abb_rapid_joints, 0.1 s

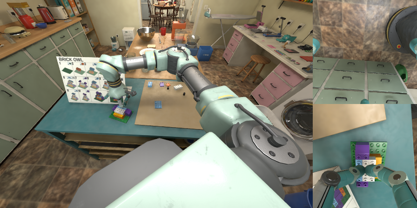R joints 89 23 -92 93 -125 106 118, 517 -80 971, 0 0 -100, -15 99 0, 71, tips 0 -8 147, 8 4 147, -98 57 126. L joints 104 80 -85 117 -128 133 -100, 359 429 1095, 0 0 -100, 0 -100 0, 142, tips 0 82 147, 71 -41 147, -71 -41 147. Torso joints 404. Base. Head -32 50. Camera 91 -39 1434, 54 -34 -77, -53 -85 0
T_ROB_R: MoveAbsJ [89.0,23.1,-91.9,92.9,-125.0,106.3,117.6], vmax, fine, tool0;
T_ROB_R: g_MoveTo 70.5;
T_ROB_R: Set_thumb [0.0,-8.1,146.8];
T_ROB_R: Set_index [7.5,4.3,147.0];
T_ROB_R: Set_middle [-97.8,56.6,126.5];
T_ROB_L: MoveAbsJ [104.4,80.3,-85.3,117.5,-128.2,133.5,-100.5], vmax, fine, tool0;
T_ROB_L: g_MoveTo 142.1;
T_ROB_L: Set_thumb [0.0,82.0,146.6];
T_ROB_L: Set_index [71.1,-41.1,146.5];
T_ROB_L: Set_middle [-71.1,-41.0,146.5];
Set_torso [404.1];
Set_base [0.0,0.0,0.0];
Set_head [-31.9,50.0];

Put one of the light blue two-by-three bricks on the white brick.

T_ROB_R: MoveAbsJ [88.9,26.4,-91.7,95.3,-125.2,106.6,119.0], vmax, fine, tool0;
T_ROB_R: g_MoveTo 70.2;
T_ROB_R: Set_thumb [0.0,-8.0,146.5];
T_ROB_R: Set_index [7.9,4.0,147.2];
T_ROB_R: Set_middle [-97.8,56.0,126.5];
Set_base [0.0,0.0,1.6];
Set_head [-31.8,50.0];
